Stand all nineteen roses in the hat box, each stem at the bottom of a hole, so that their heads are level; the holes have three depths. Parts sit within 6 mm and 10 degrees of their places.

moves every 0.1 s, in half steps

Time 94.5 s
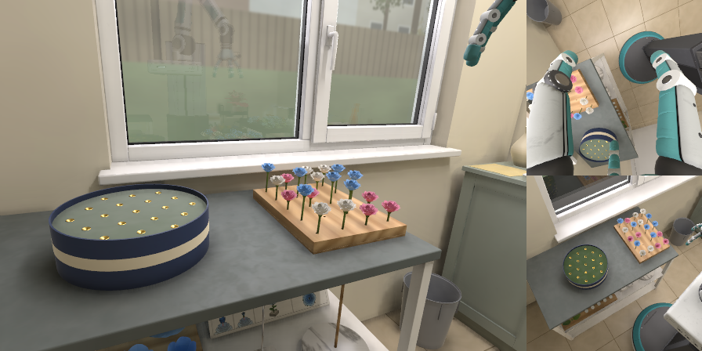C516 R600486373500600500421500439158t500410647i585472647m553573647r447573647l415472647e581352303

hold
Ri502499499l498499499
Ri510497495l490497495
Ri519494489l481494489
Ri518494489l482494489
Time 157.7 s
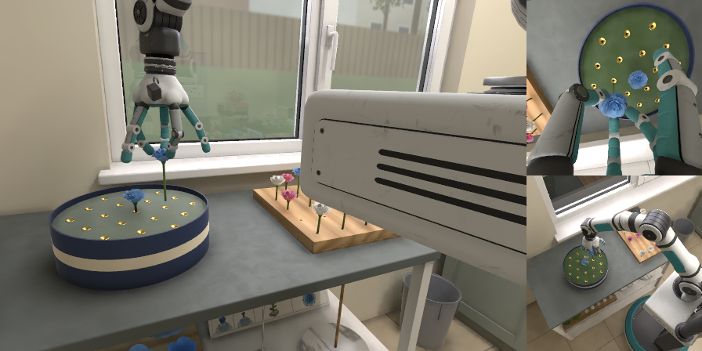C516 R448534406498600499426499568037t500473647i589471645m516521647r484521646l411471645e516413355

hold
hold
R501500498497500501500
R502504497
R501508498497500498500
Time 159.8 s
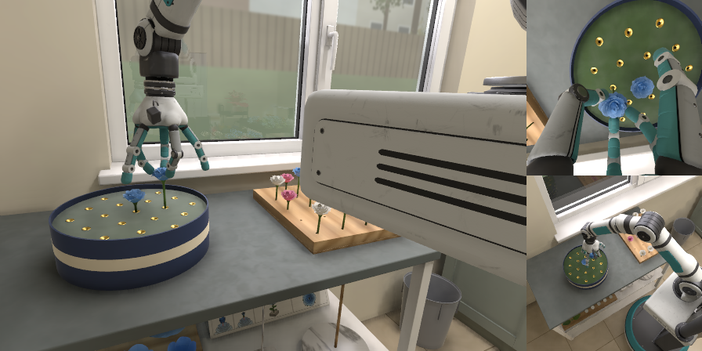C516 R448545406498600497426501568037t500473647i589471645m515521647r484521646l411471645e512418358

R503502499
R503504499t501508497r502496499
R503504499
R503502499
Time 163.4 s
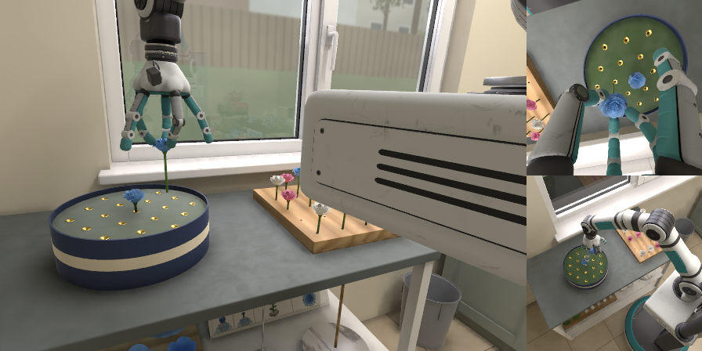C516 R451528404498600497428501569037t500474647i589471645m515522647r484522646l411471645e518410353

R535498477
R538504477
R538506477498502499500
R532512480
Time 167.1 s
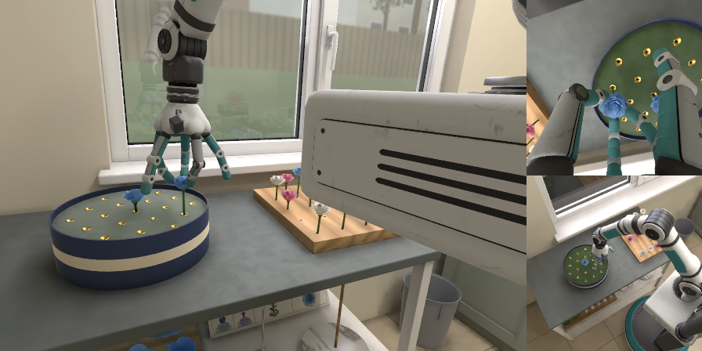C516 R460547398496600499430498571037t500474646i589471645m515522647r484522646l411471645e518411354

R503506499
R503508499
R503510499
R503510499
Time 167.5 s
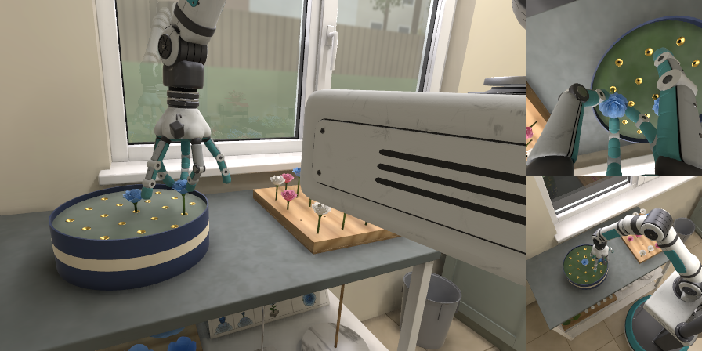C516 R460549398496600499430498571037t500474646i589471645m515522647r484522646l411471645e517412355

R503508499
hold
R502502501
R502502501
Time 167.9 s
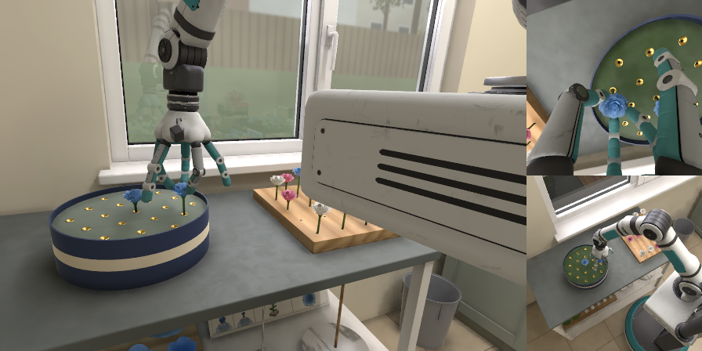C516 R460551398496600499430498571037t500474646i589471645m515522647r484522646l411471645e516412356

R503502499
R503498499
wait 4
Rm495493497r504496498
hold
R503500499
R503502499
hold
R503504499
hold
R503498499
Rt501506498r503495498
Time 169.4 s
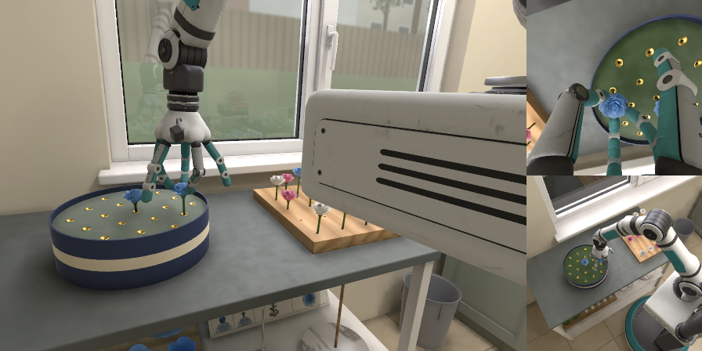C516 R460551398496600499430498571037t500474646i589471645m515522647r484522646l411471645e516413356

hold
hold
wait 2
R503498499
R503492499
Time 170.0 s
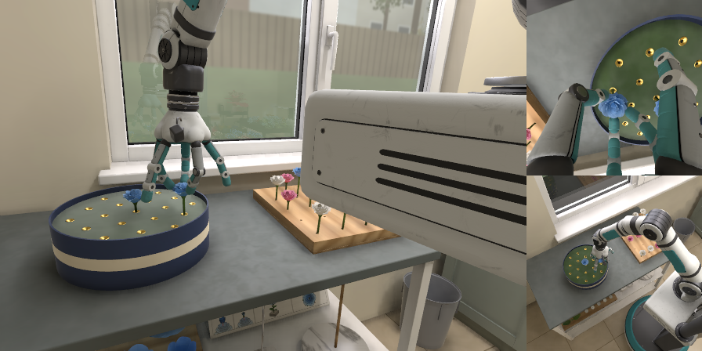C516 R460550398496600499430498571037t500473647i589471645m515522647r484522646l411471645e516412356

R503482499
R504468500
R504460500
R502454501
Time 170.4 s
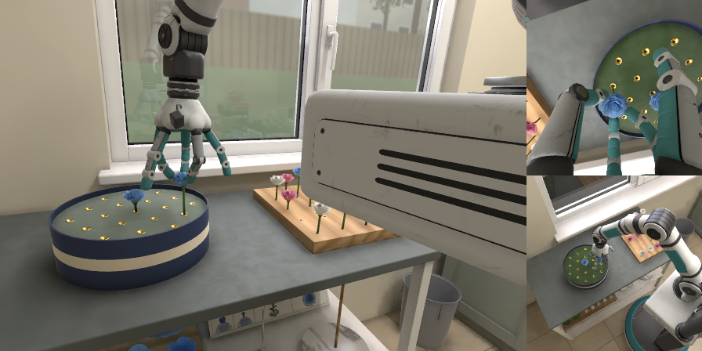C516 R461544398496600499430498571037t500473647i589471645m515522647r484522646l411471645e519409354

R500452500
R501450498
R503452499
R505454503
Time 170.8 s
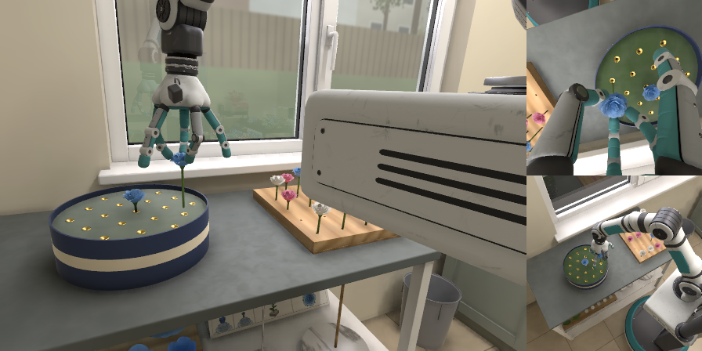C516 R460533398496600499430498571037t500473647i589471645m515522647r484522646l411471645e523405350

R504458512
R505474527
R505494541
R506506546
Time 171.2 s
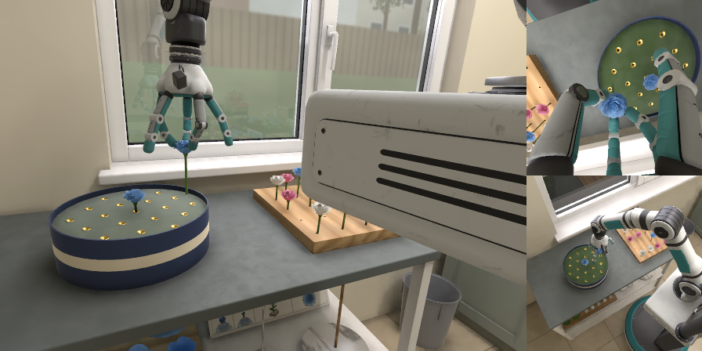C516 R461529405496600499430498571037t500473647i589471645m515522647r484522646l411471645e525405351

R506510546
R504514538
R505518529
R504518517
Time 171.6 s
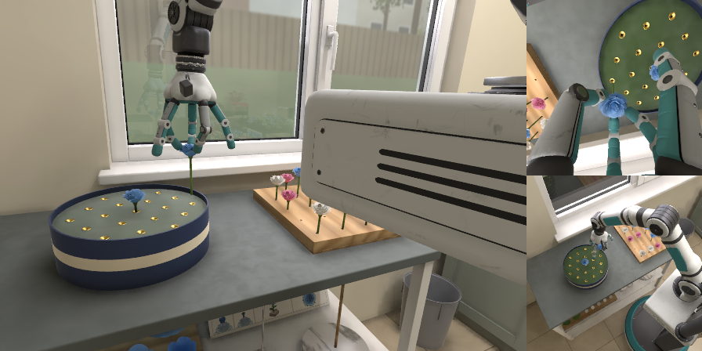C516 R461533413496600498430499571037t500473647i589471645m515522647r484522646l411471645e523409357

R502516504
R501508498
hold
Rm497493496r503496498
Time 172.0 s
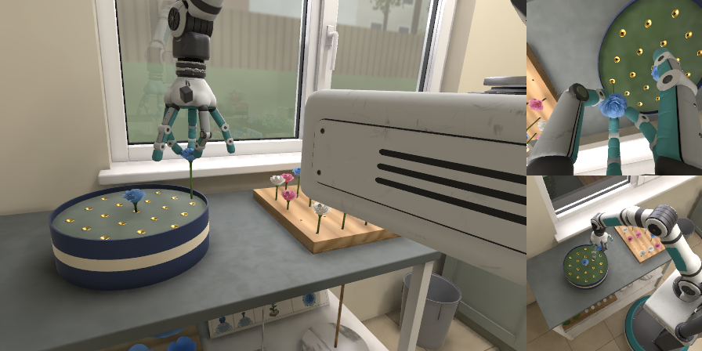C516 R461535413496600499430498571037t500473647i589471645m515522647r484522646l411471645e522410358

hold
R504498500
R506502499497500501500
R506508499
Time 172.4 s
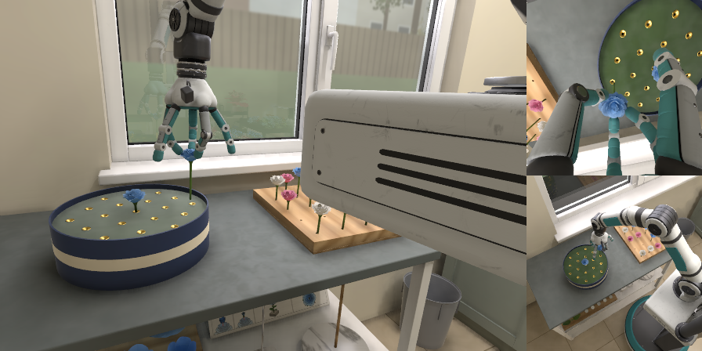C516 R462536413496600497430499571037t500473647i589471645m515521646r484521646l411471645e522410358

R503510499498500499500
R503510499
R503510499
R504508500
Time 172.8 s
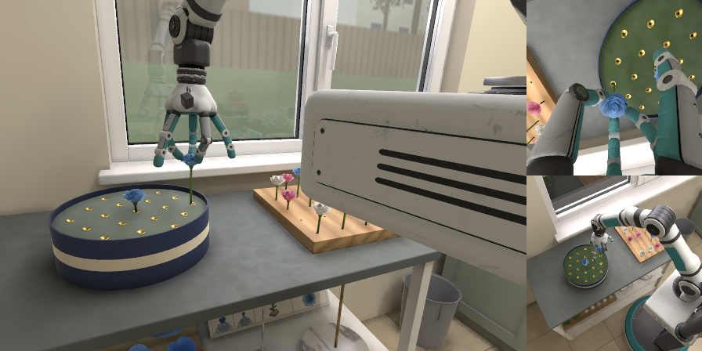C516 R462538413497600497430500571037t500473647i589471645m515521646r484521646l411471645e521411359

R503508499
R503510499
R503510499
R503510499
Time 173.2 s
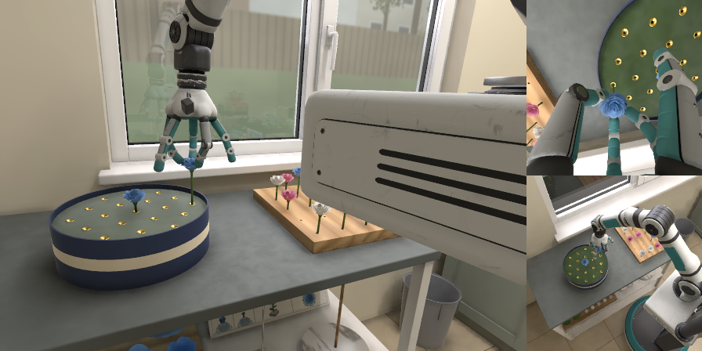C516 R462541413497600497430500571037t500473647i589471645m515521646r484521646l411471645e520413360

R503508499
R503508499
R503508499t500508497m497494498
R503510499
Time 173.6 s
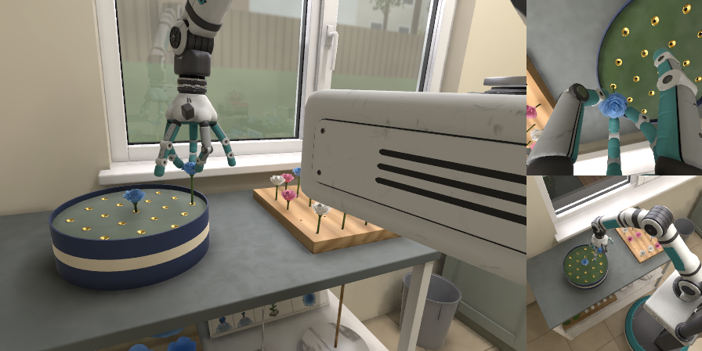C516 R462543413497600497430500571037t500473647i589471645m516521646r484521646l411471645e519414361

R503510499
R503508499
R503506499
hold
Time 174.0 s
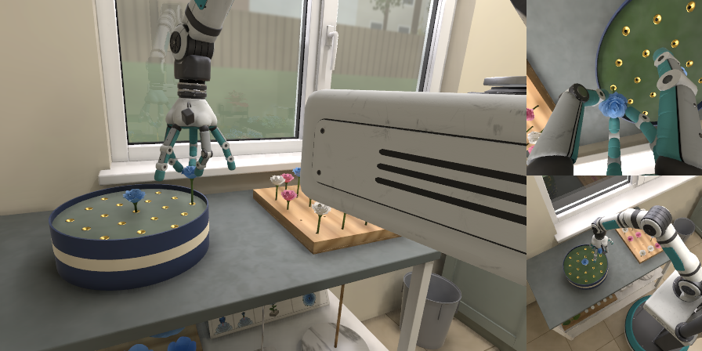C516 R462545413497600497430500571037t500473647i589471645m516521647r484522646l411471645e519415361

R503502499
R503502499
R503504499
R503498499
hold
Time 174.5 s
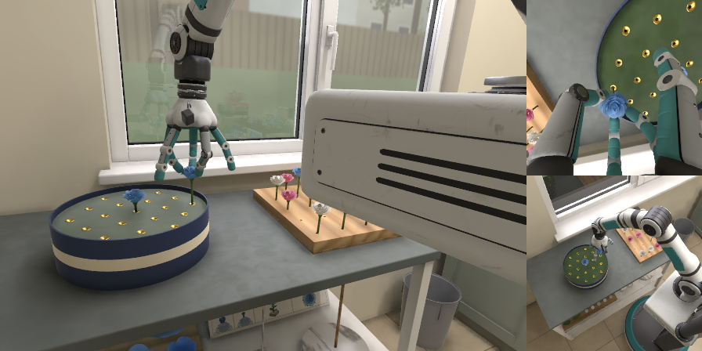C516 R462546413497600497430500571037t500473647i589471645m516521647r484522646l411471645e518415361

hold
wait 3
R503492499
R504484500
R504472500
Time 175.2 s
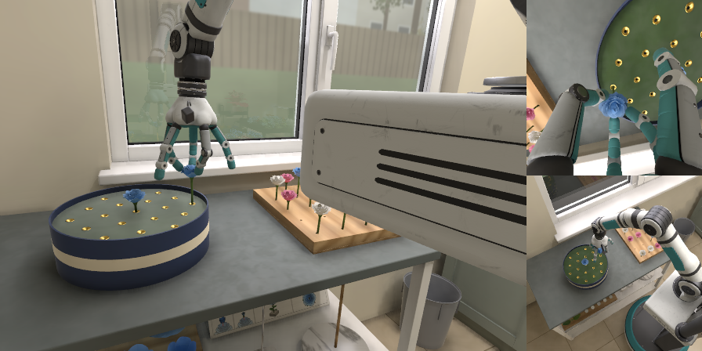C516 R462544413497600497430500571037t500473647i589471645m516521647r484522646l411471645e519414361

R504464498
R504458498500498500500
R504456498500496500500
R503454499500492500500
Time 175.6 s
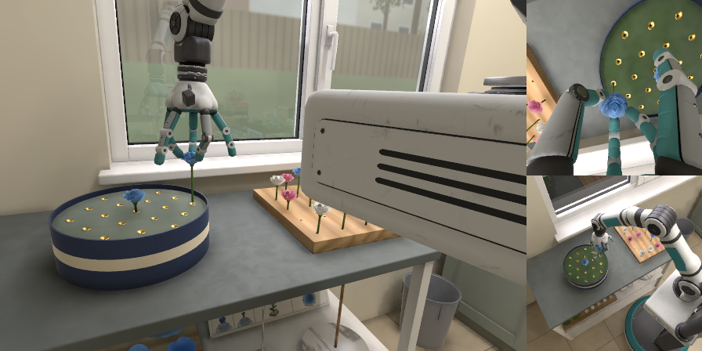C516 R462536413497600497429500570037t500473647i589471645m516521647r484522646l411471645e522410358

R499456502498490499500t501508497m495494498r502496499
R489466507498488499500
R479478515500488500500
R471492520500488500500
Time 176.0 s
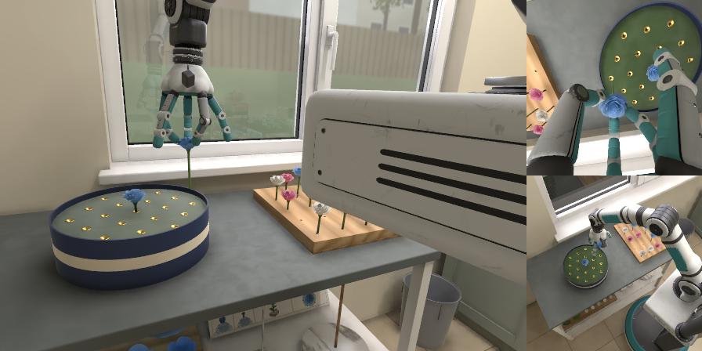C516 R459529414497600496423500564037t500474647i589471645m515522647r484522647l411471645e522409357

R467504522499488502500
R467510522499488502500
R469510523502488501500
R477512518502488501500
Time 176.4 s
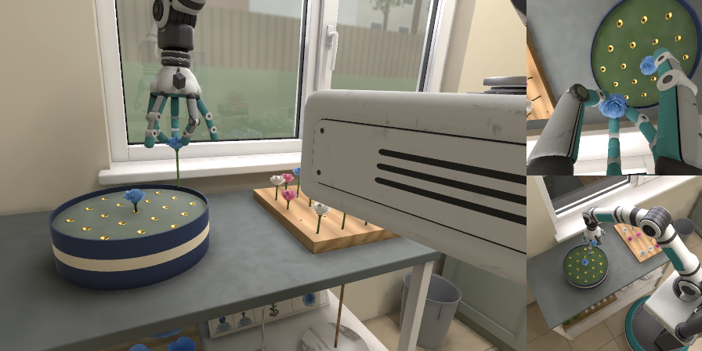C516 R451530419498600496418500557037t500474647i589471645m515522647r484522647l411471645e517416361

R484516514500490500500
R494518506500492500500
R500516500502494501500
R503508499
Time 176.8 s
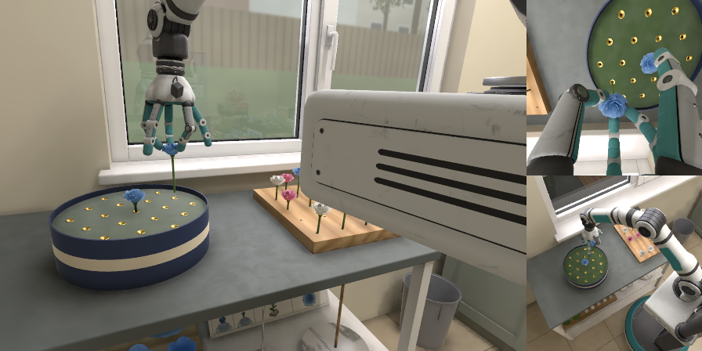C516 R449535421498600496414500551037t500474647i589471645m515522647r484522647l411471645e515420363

hold
hold
hold
R503500499
R503504499
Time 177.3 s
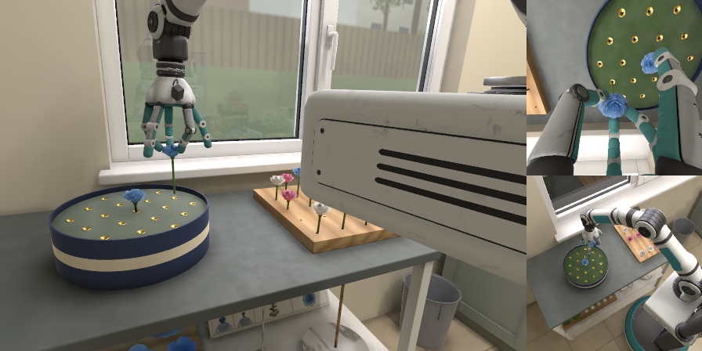C516 R449535421498600496414500551037t500474647i589471645m515522647r484522647l411471645e515420363

R503508499502500501500m497492496r504496498
R503508499
R503510499
R502510501
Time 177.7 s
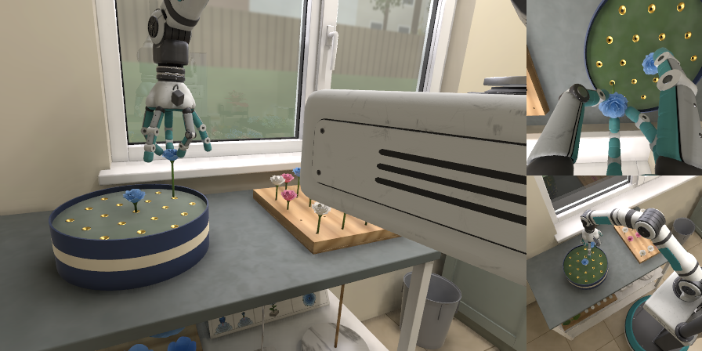C516 R449538421497600497414499551037t500474647i589471645m516522647r484522647l411471645e514421364

R502510501
R503508499
R503508499
R503510499
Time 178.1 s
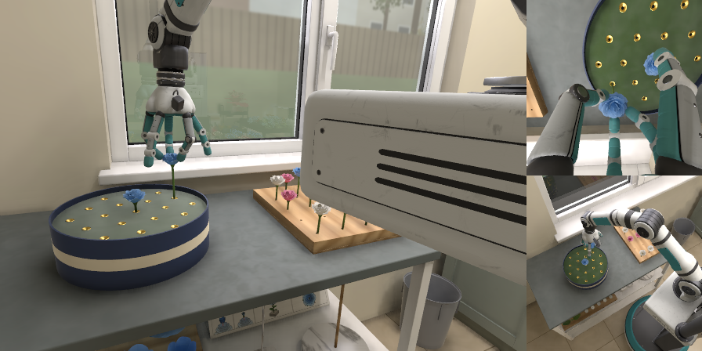C516 R449540421497600497414499551037t500474647i589471645m516522647r484522647l411471645e513422364

R502510501
R502510501t501507497m495494497r502495498
R503510499
R503510499
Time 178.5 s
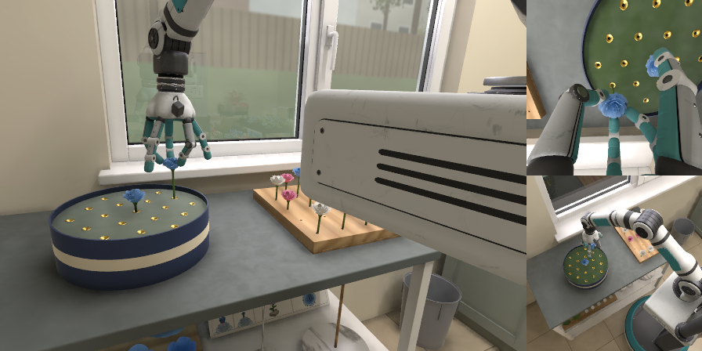C516 R449543421497600497414499551037t500474647i589471645m515522647r484522647l411471645e513423365

R503510499
R502508501
R502504501
R503502499
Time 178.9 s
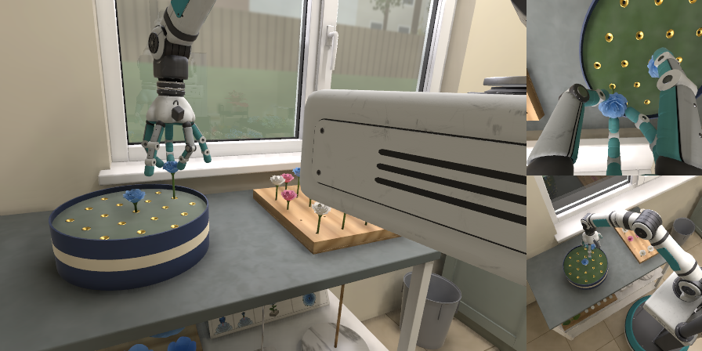C516 R448545422497600497414499551037t500474647i589471645m515522647r484522647l411471645e512424366

hold
R504502500
R504502500
R504502500
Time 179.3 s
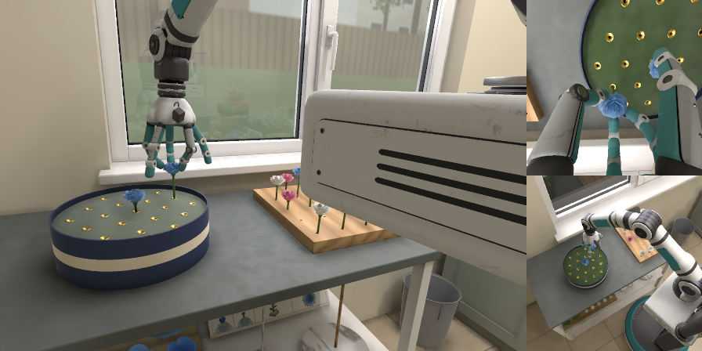C516 R449546422497600497414499551037t500474647i589471645m515522647r484522647l411471645e512425366

R504502498
R504502498
R503504499
R503508499m497493497r504496498
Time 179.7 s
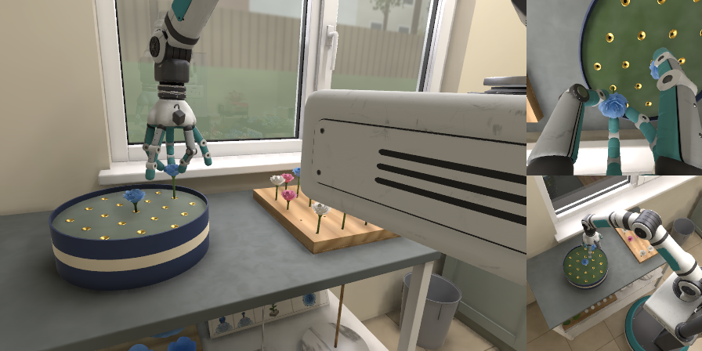C516 R449547421497600497414499551037t500474647i589471645m515522647r484522647l411471645e512425366

R503510499
R503510499
R503508499
R503504499
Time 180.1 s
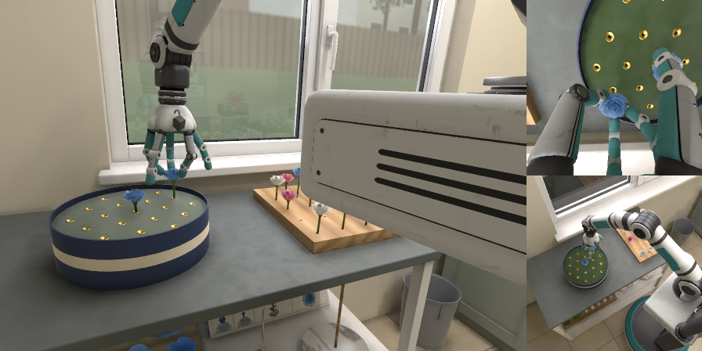C516 R449549421497600497414499551037t500474647i589471645m516522647r484522647l411471645e511426367

R503502499
R503502499
R503502499
R503502499
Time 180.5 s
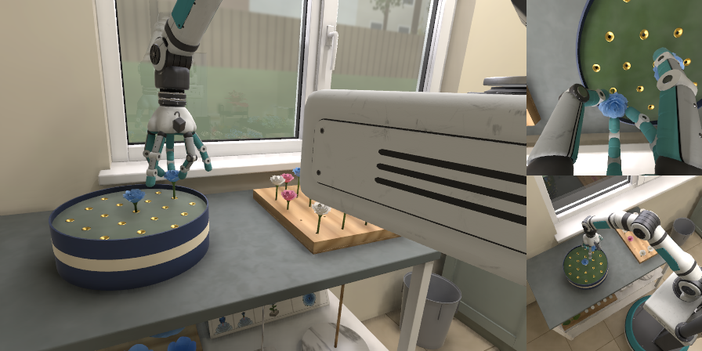C516 R449550421497600497414499551037t500474647i589471645m516522647r484522647l411471645e511427367

R503502499
R503502499
R503502499
R503506499
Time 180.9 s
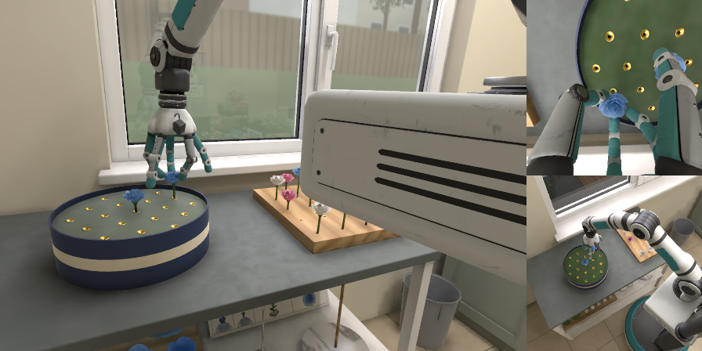C516 R449551421497600497414499551037t500474647i589471645m516522647r484522647l411471645e511427367

R503508499
R503508499
R503508499
R501508498
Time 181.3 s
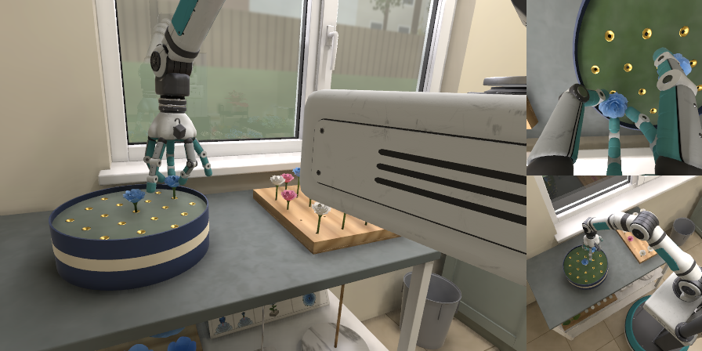C516 R449554421497600497414499551037t500474647i589471645m516522647r484522647l411471645e510429367

R501504498
R502502501
R503502502
R503504499
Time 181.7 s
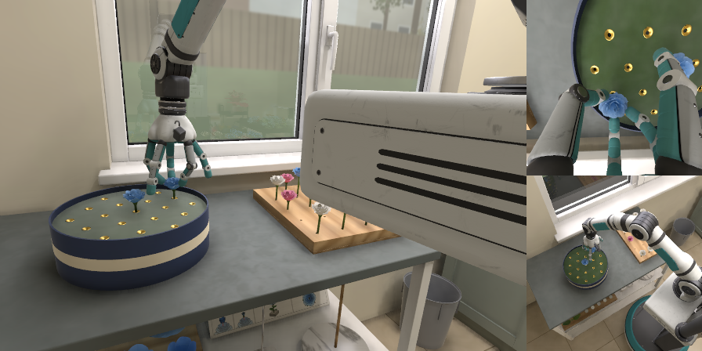C516 R449555421497600497414499551037t500474647i589471645m516522647r484522647l411471645e510430368

R503504499
R504502498
R503502499
R503504499
R503498499
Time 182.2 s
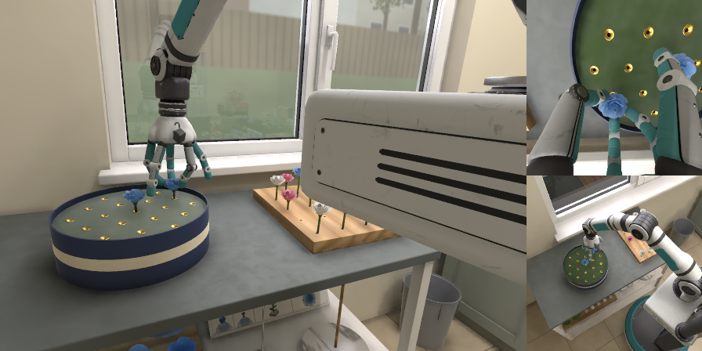C516 R449555421497600497414499551037t500474647i589471645m516522647r484522646l411471645e509430368

hold
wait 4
Rt501507497m496495498r502496498
Rt500503499m498498499r501498499
Rt500499500m501500500r500501500
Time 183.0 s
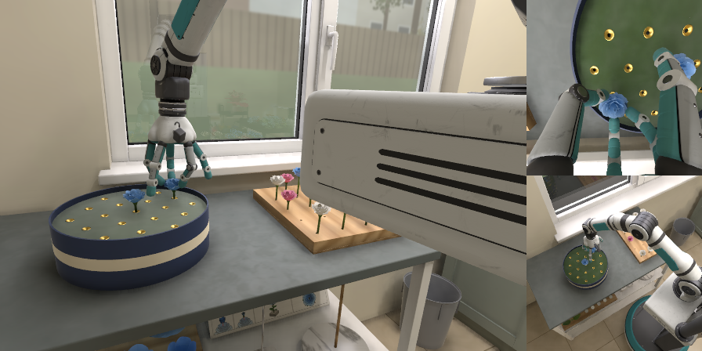C516 R449555421497600497414499551038t500473647i589471645m516522647r484522646l411471645e510430368

Rm501500500
Rt500499500m501500500r500501500
Rt500499500m501501500r499501500
Rt500498500m501502500r498502500
Rt500495500i504499498m503504500r497504500l496499498
Ri513496492r498503500l487496493
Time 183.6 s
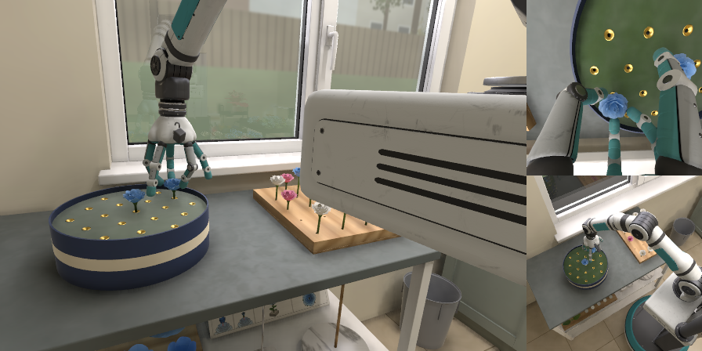C516 R449556421497600497414499551044t500470647i590471645m518524647r482525647l410471645e510430368

Ri515495491r498502500l484495490
Ri515495490l485495490
Ri512496491l488496491
Ri509497493
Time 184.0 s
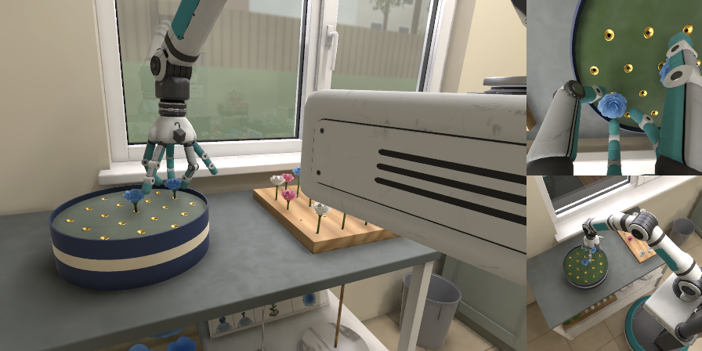C516 R449556421497600497414499551050t500467647i607465634m520527647r481527647l392465634e510430368

Rl495499496
Ri503499497l498499498
hold
R503492499l499500499
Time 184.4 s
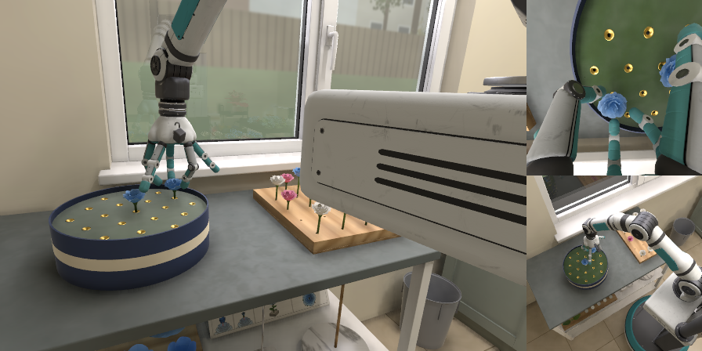C516 R449555421497600497414499551050t500467647i612464630m520527647r481527647l389464630e510430368

R503482499
R504472498
R506462499l498499498
R506450501
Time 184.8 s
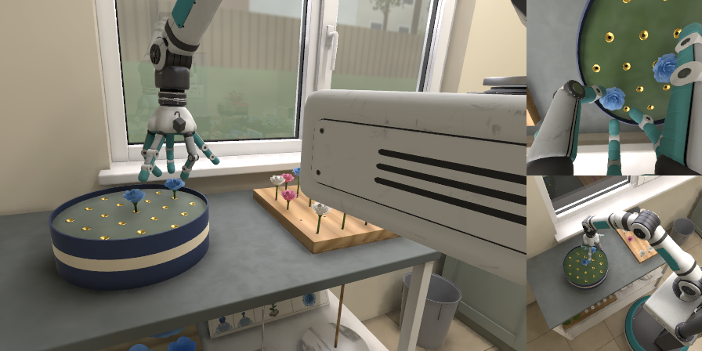C516 R449549421497600497414499551050t500467647i612463629m520527647r481527647l388464630e511427367

R508442503
R525444509t500497500m502502500r498502500
R551456520
R572474529
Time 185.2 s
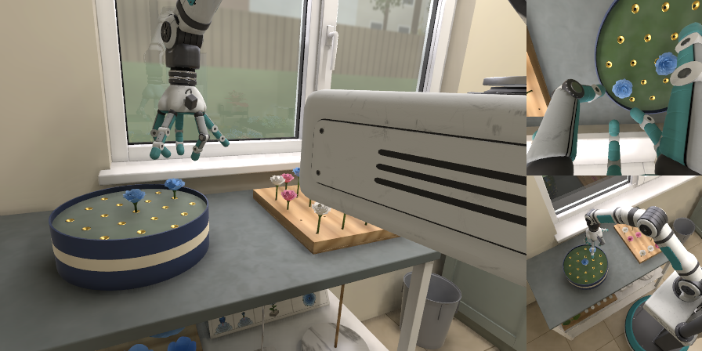C516 R456539424497600497414499551055t500464647i612463629m521528647r479528647l387463629e517419365

R586492533497500501500
R591500531
R592498530
R593496528
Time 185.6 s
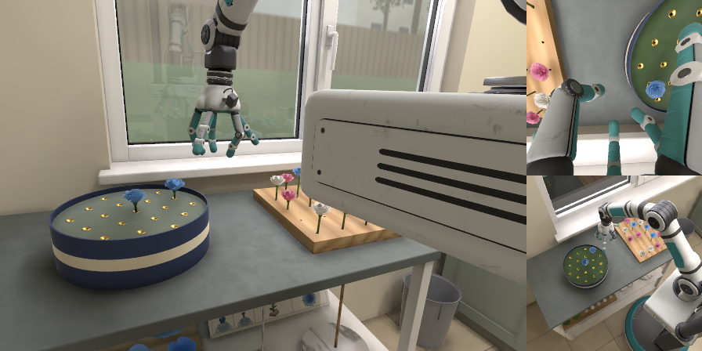C516 R476538431496600496414499551056t500464647i612463629m521529647r479529647l387463629e526415368

R593496528
R592498530499500497500
R590498530
R589498532
